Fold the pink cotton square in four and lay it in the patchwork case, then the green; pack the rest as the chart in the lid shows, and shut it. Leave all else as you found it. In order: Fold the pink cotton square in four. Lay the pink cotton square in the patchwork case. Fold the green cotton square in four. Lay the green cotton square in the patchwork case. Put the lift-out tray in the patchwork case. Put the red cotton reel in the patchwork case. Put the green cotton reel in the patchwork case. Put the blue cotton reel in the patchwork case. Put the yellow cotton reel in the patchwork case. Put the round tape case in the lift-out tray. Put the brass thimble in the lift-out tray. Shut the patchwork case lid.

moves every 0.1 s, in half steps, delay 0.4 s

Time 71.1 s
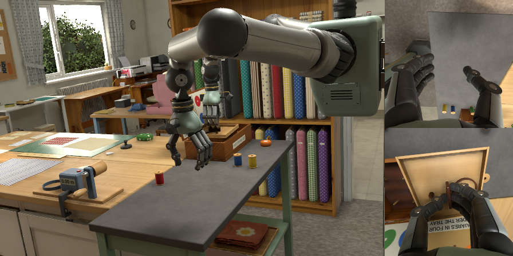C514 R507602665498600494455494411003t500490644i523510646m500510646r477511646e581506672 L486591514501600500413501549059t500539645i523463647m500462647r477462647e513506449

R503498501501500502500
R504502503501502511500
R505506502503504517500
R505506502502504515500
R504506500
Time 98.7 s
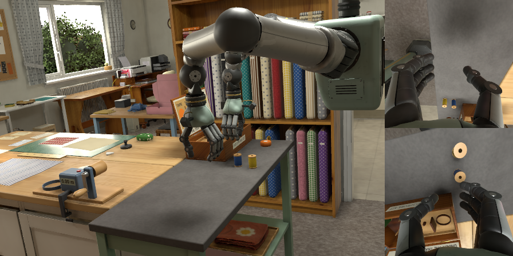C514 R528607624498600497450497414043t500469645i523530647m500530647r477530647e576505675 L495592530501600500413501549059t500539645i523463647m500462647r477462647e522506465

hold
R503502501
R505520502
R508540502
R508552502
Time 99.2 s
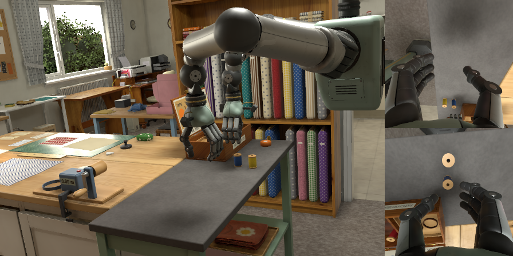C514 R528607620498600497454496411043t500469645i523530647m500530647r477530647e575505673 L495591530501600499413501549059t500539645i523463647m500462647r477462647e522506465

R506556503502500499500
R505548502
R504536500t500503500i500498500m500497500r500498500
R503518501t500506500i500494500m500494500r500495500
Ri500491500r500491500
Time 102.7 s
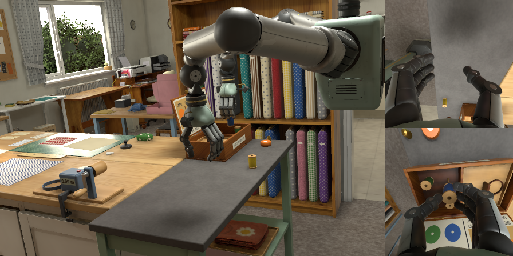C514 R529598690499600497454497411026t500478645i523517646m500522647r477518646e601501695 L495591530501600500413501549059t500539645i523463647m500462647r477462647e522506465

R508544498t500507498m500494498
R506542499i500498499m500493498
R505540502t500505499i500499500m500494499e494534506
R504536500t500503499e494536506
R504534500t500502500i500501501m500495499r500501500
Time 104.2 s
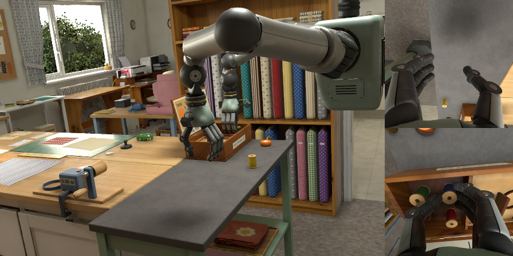C514 R530616689499600497454497411026t500478645i523518646m500522647r477519646e599512697 L495591530501600500413501549059t500539645i523463647m500462647r477462647e522506465

Rm500501500r500502500
Rt500498500i500502500m500501500r500502500
Rt500495500i500506500m500504500r500505500
Rt500494499i500507500r500506500
Rm500502499
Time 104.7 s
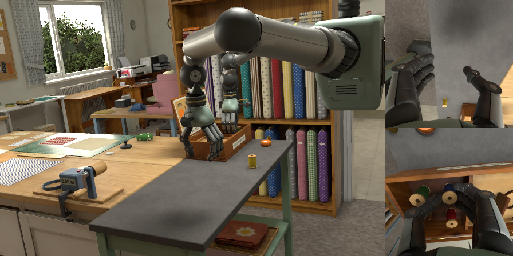C514 R530616689499600497454497411028t500478645i523518646m500523648r477519646e599512697 L495591530501600499413501549059t500539645i523463647m500462647r477462647e522506465

Rt500498500
hold
Ri500501500
R502486499
R502462499
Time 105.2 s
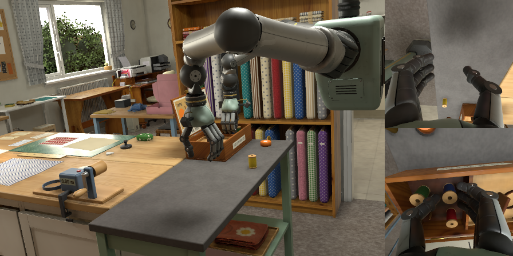C514 R530616689499600497454497411037t500472645i523525646m500527647r477526646e599512697 L495591530501600499413501549059t500539645i523463647m500462647r477462647e522506465

R505440484500496500500t500497500i500504500m500503500r500504500
R511430455500488500500
R514446423500478500500t500497500m500503500
R518478396500470500500e485480485
R518502380500466500500e473488481
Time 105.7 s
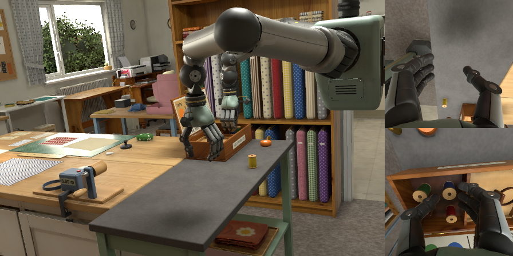C514 R530609688499600497455497411038t500471645i523527646m500527647r477527646e600509697 L495591530501600499413501549059t500539645i523463647m500462647r477462647e522506465

R519508377498464501500e464496477
R519510377497464499500e458498473
R521510378497464499500e451498466
R521508378498466501500
R522506375500464500500
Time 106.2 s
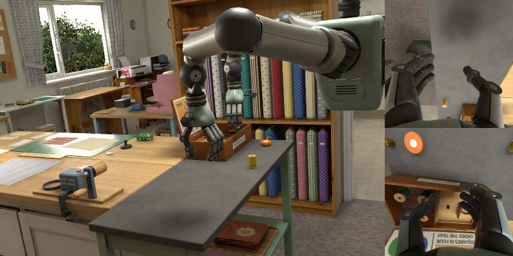C514 R534603660499600497482497402043t500469645i523530647m500530647r477530646e597503693 L495591530501600499413501549059t500539645i523463647m500462647r477462647e522506465

R520506384500466500500
R518508394498468501500
R515506412498474501500
R513504440498482501500e469498460
R509502467498490501500e483498478
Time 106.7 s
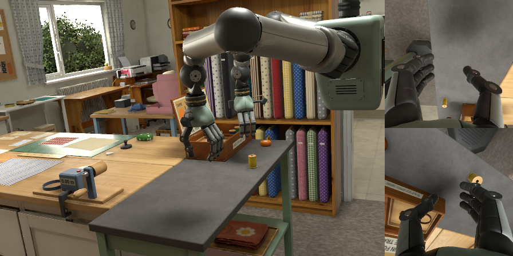C514 R540606627501600497515497401044t500469645i523530647m500530647r477530646e582503681 L495591530501600500413501549059t500539645i523463647m500462647r477462647e522506465

R507498487
R503498498
hold
hold
hold
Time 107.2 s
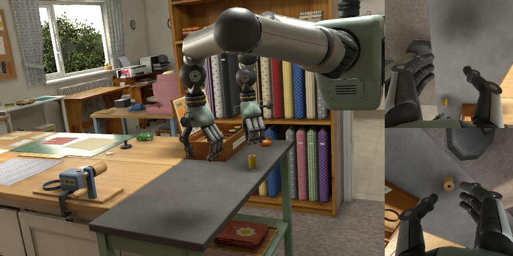C514 R542607612500600497530497405044t500469645i523530647m500530647r477530646e575503673 L495591530501600500413501549059t500539645i523463647m500462647r477462647e522506466

R501520502502500499500
R501542502
R501554502500498500500
R501556502500498500500
R501548502
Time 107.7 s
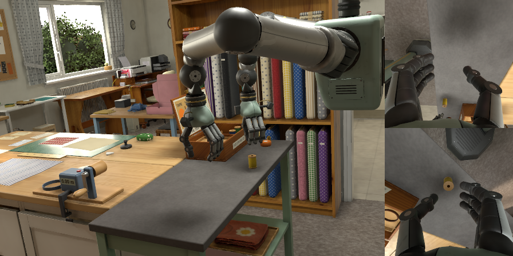C514 R542609612501600497530497405044t500469645i523530647m500530647r477530646e574504672 L495591530501600500413501549059t500539645i523463647m500462647r477462647e522506465

R503536501t500502500i500498500m500498500r500499500
R503518501t500506500i500495500m500495500r500495500
Ri500492500m500491500r500492500
Rt500506500i500495500m500495500r500490500
Rt500506500i500495500m500495500r500495500
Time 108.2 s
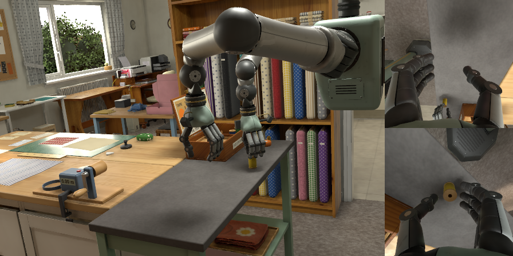C514 R541622612502600497531497405043t500469645i523530647m500530647r477530646e571514671 L495591530501600500413501549059t500539645i523463647m500462647r477462647e522506465

Rt500503500i500499500m500499500r500499500
Rt500504499i500498500m500497500r500499500
Rt500507497i500496499m500495498r500497499
Rt500511496i500495499m500493498r500495499
Rt500509497m500493498
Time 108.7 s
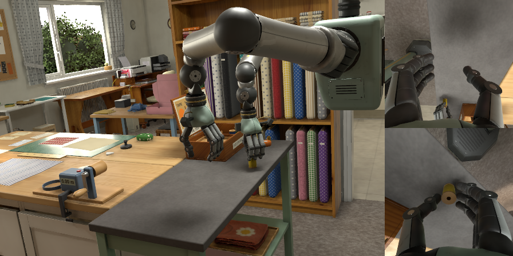C514 R541623612501600497531497405028t500477645i523522646m500523647r477521646e571514671 L495591530501600500413501549059t500539645i523463647m500462647r477462647e522506465

R503494501t500508498i500497499m500491498r500497499
R503474501i500497499m500489497r500498499e504478500
R502446503
R500418516m500488497r500499500
R496406534r500499500
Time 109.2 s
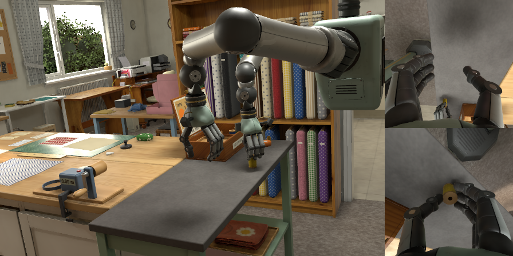C514 R541623612501600497531497405025t500481644i523517645m500524647r477517645e571514671 L495591530501600500413501549059t500539645i523463647m500462647r477462647e522506465

R487426571
R479456606e554470548
R474476622t500506498m500489497e553480546
R472480623
R475484624t500505499i500500501r500501501
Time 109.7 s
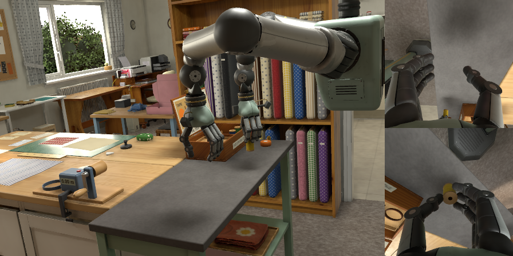C514 R539603620501600497531497405025t500481644i523515645m500523647r477515645e579501677 L495591530501600500413501549059t500539645i523463647m500462647r477462647e522506465

R476486621i500501501
R475488624t500504499m500490497
R475490624m500492498e515498510
R475494624t500503499i500501500m500493498r500501500e505502504
R475498624e495506498
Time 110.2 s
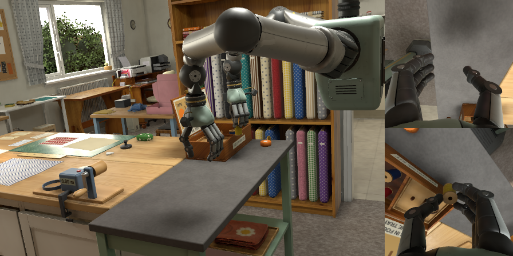C514 R531598654502600497531496405025t500480644i523516646m500523647r477516646e592498688 L495591530501600500413501549059t500539645i523463647m500462647r477462647e522506465

R475502624t500502499i500502500
R473502620i500501500m500492498e473530492
R476504617t500504499
R482506604t500507499i500499500m500491498r500499500
R487504579t500508498i500498500
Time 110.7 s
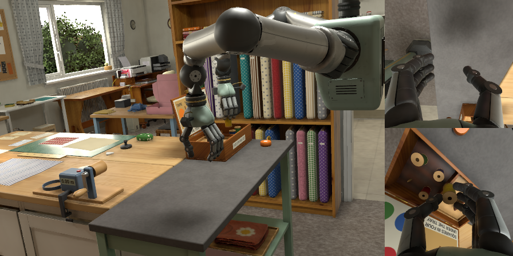C514 R523597688502600496531496405026t500479645i523517646m500523647r477517646e594499690 L495591530501600499413501549059t500539645i523463647m500462647r477462647e522506465

R491500549
R497498523t500506499r500499500
Rt500504499i500501500m500492498
Rt500502499m500493498r500501500
Rt500502499i500502500
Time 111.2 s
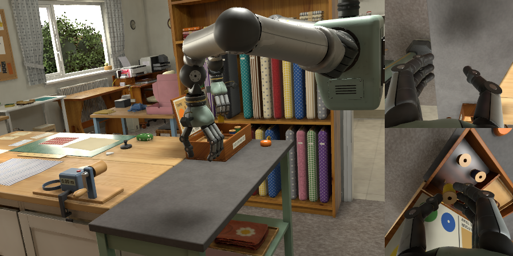C514 R518598713502600496531496405025t500480645i523516646m500523647r477516646e585507685 L495591530501600499413501549059t500539645i523463647m500462647r477462647e522506465

R503502498t500501500m500494499r500502501
R503522498
R506542499t500503499m500494498r500501500e493538504
R507546501e493542504
R507542501t500503499m500495499
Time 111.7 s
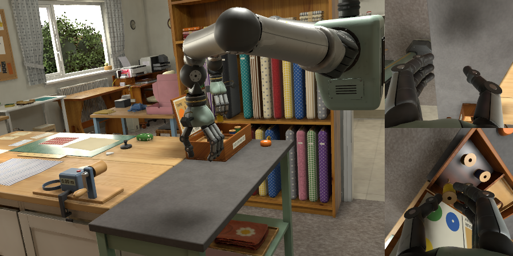C514 R517598713501600497531497405026t500478645i523517646m500522647r477517646e584507685 L495591530501600500413501549059t500539645i523463647m500462647r477462647e522506465

R504538500
R503536498t500505498m500494498
R503532498r500499500e490536499
R504526500
R505516502t500505499i500499500m500493498
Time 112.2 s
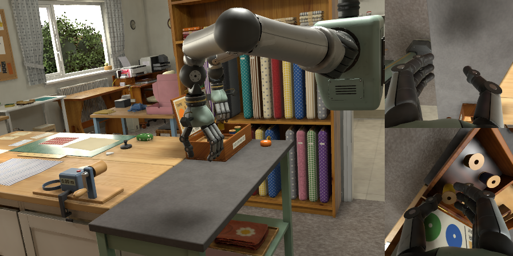C514 R518610713502600497531496405026t500478645i523518646m500522647r477518646e584515686 L495591530501600499413501549059t500539645i523463647m500462647r477462647e522506465

Rt500506499m500492498r500499500
Ri500498500
Ri500499500
Rt500503499m500495499
Rt500501500i500501500m500498500
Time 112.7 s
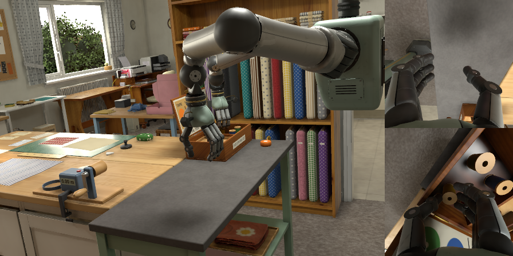C514 R518616713502600497531496405025t500479645i523517646m500522647r477517646e583520687 L495591530501600500413501549059t500539645i523463647m500462647r477462647e522506465

Rt500499500m500500499r500501500
R503500498i500502500m500501500
Rt500499500i500502500r500502500
Rt500499500i500502500m500501500r500502500
Rt500496500i500504500m500503500r500504500
Rt500494499i500506500m500505499r500508500
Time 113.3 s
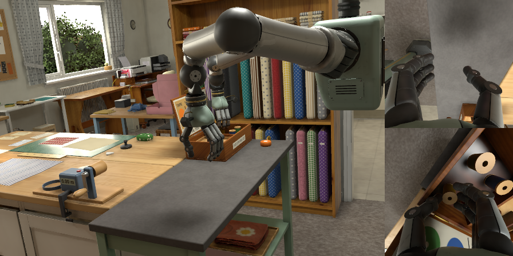C514 R518616713502600497531497405028t500478645i523517646m500524647r477517646e583521687 L495591530501600499413501549059t500539645i523463647m500462647r477462647e522506465

Rt500495500i500506501m500503500
Ri500505501m500501500
R504494500m500499500r500503501
R503472498t500499500
R507448496500498500500t500498500i500502500m500500499
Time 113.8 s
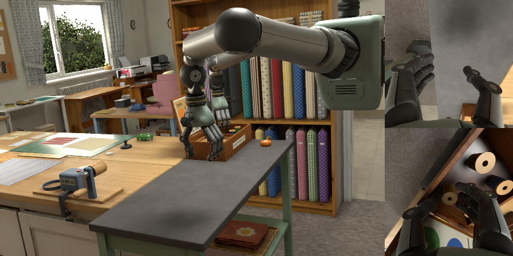C514 R518616713502600497531497405036t500473645i523523646m500528647r477524646e583521687 L495591530501600499413501549059t500539645i523463647m500462647r477462647e522506465

R527434483500488500500t500495500i500505500m500504500r500504500
R551438465500478500500t500492500i500508500m500508500r500508500
R576464448500468500500t500490500i500510500m500510500r500511500
R591494438498460501500t500491500i500508500m500508500
R595508436498456501500
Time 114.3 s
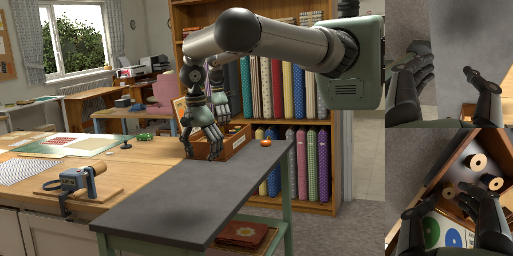C514 R520607712502600497534497406039t500471645i523528647m500528646r477527647e587514689 L494592530501600500413501549059t500539645i523463647m500462647r477462647e522506465

R592512435497456499500e571488529
R591512433497456499500
R592510435499458498500i500501500
R586508441499460498500
R575508449497466499500
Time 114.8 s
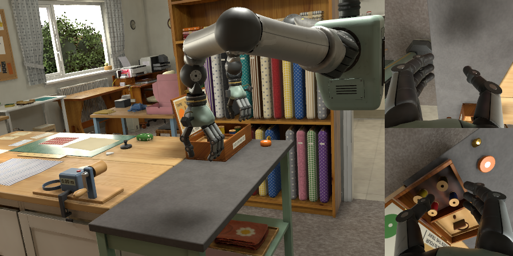C514 R543604696502600498566497425060t500461645i523538647m500538647r477538647e612506702 L495591530501600499413501549059t500539645i523463647m500462647r477462647e522506465

R555506463498476501500
R536504475500484500500
R518500488499492498500
Re496492497
hold
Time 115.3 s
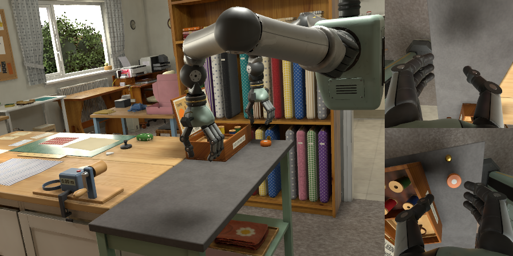C514 R564607682502600499587497451060t500460645i523538647m500538647r477538647e627508706 L495591530501600500413501549059t500539645i523463647m500462647r477462647e522506465

hold
R503522501
R499544503
R497556504
R499558503
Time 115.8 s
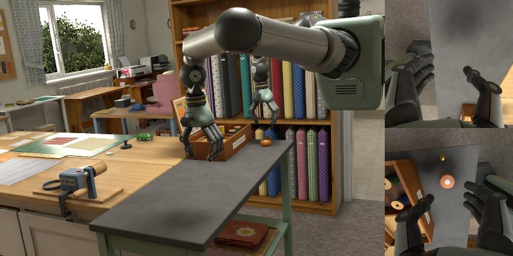C514 R566607681503600498589496454060t500460645i523538647m500538647r477538647e628507706 L495591530501600499413501549059t500539645i523463647m500462647r477462647e522506465

R503558501e486544503
R503556498501498502500e491544505
R504548500e489540501
R503534501t500502500i500498500m500498500r500498500e494536501
R502518499t500505500i500495500m500495500r500495500
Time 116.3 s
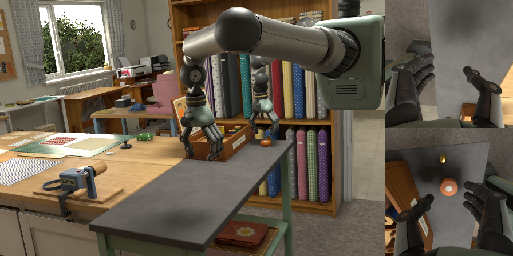C514 R565622681504600498589496454060t500460645i523538647m500538647r477538647e623515707 L495591530501600499413501549059t500539645i523463647m500462647r477462647e522506465

R502506499t500509500i500491500m500491500r500491500
Rt500505500i500495500m500495500r500495500
Rt500505500i500495500m500495500r500495500
Ri500499500m500499500r500499500
Rt500505499i500498499m500497499r500497499
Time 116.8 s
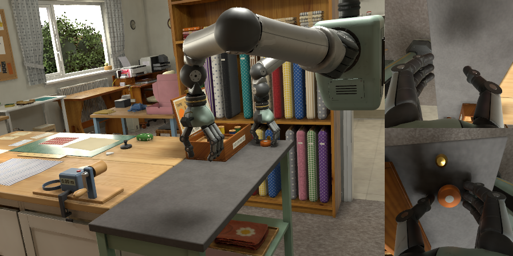C514 R565630681503600498589497455052t500464645i523534647m500534647r477534647e623522707 L495591530501600499413501549059t500539645i523463647m500462647r477462647e522506465

Rt500509498i500496499m500495499r500496499
R503494501t500511497i500495499m500493499r500495499
R502474499
R501450497t500510498i500496500m500489498r500495499
R493424495m500488498
R476408490
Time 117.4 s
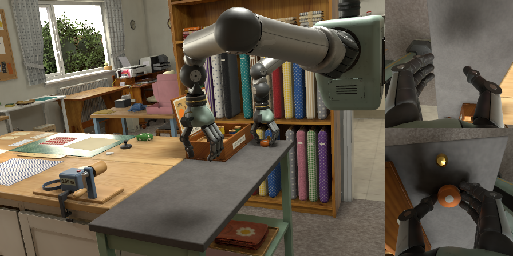C514 R565630681503600498589497455045t500469645i523528646m500532647r477528646e623522708 L495591530501600499413501549059t500539645i523463647m500462647r477462647e522506465

R442424478
R411450463e406462468
R393470457e386456451
R391478456e388466443
R392484455t500508499
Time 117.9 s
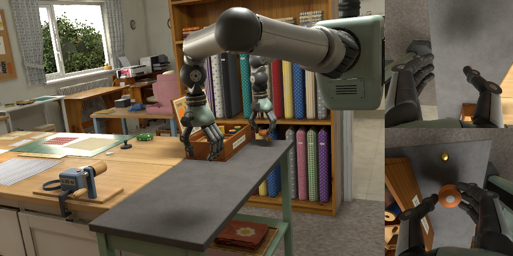C514 R561613680502600498589497455044t500471645i523524646m500532647r477526646e621514706 L495591530501600499413501549059t500539645i523463647m500462647r477462647e522506465

R393488457500500500500r500497500
R392496457t500508498m500489498
R392502457
R400504460501500502500t500507498i500501500m500492498r500498499
R412504465
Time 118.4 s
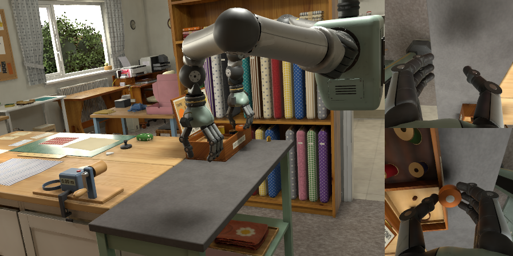C514 R532606668504600498589496455044t500470645i523523646m500532647r477526646e592507691 L494592530501600499413501549059t500539645i523463647m500462647r477462647e522506465

R436504476t500506499m500491498
R462502485t500507499m500490498
R484500495t500509498i500499500m500489498r500497500
R498498501
Rt500510498r500496500
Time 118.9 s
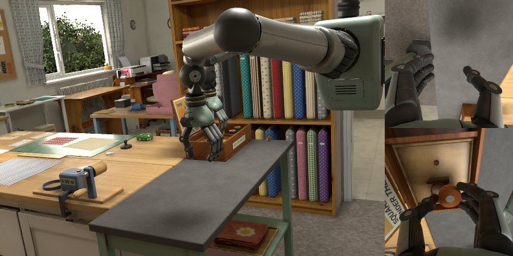C514 R504607656504600499589496455044t500470645i523524646m500532647r477526646e570512670 L494592530501600499413501549059t500539645i523463647m500462647r477462647e522506465

Rt500509498m500489498r500497499
R503502501t500508498m500490498
R507516508t500506499i500501500m500492499r500498500
R509530516t500505499i500502500r500499500
R509536516m500491499
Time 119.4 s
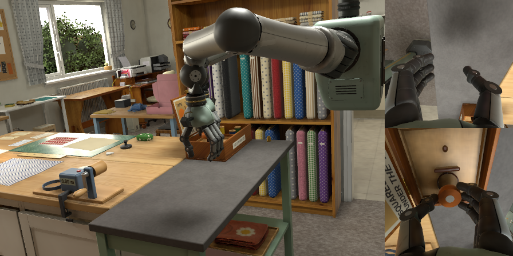C514 R500607655504600499589496455044t500470645i523523646m500532647r477526646e569512667 L495591530501600499413501549059t500539645i523463647m500462647r477462647e522506465

R506534510
R505530504t500506499m500490498
R504524500t500507498i500499500r500497499
R504514500t500508498i500498500m500489498
hold
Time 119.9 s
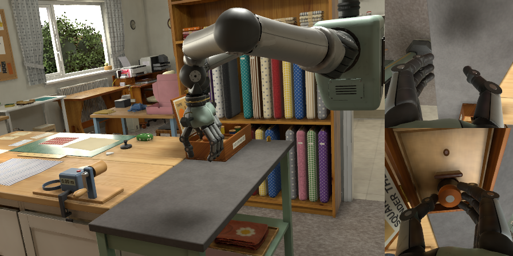C514 R501614657504600499589496455044t500470645i523525646m500532647r477526646e569517668 L495591530501600500413501549059t500539645i523463647m500462647r477462647e522506465

hold
hold
hold
Rt500504499m500495499r500499500
Rt500499500m500499500r500499500
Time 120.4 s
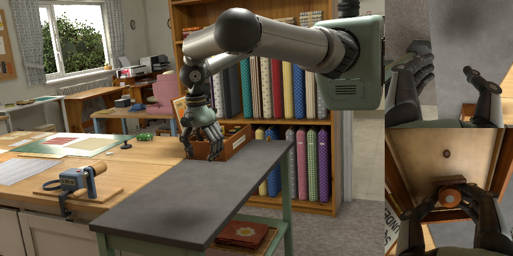C514 R501618658503600499589496455044t500470645i523523646m500532647r477526646e568519668 L495591530501600500413501549059t500539645i523463647m500462647r477462647e522506465

Ri500501500m500501500r500501500
Rr500501500
Rt500499500i500502500m500501500r500502500
Ri500502500m500501500r500502500
Rt500495500i500506500m500505500r500506500
Rt500494500i500510501m500506500r500508500
Rt500495500m500504500
Ri500506500m500501499
Rt500499500i500503500m500498499r500502500
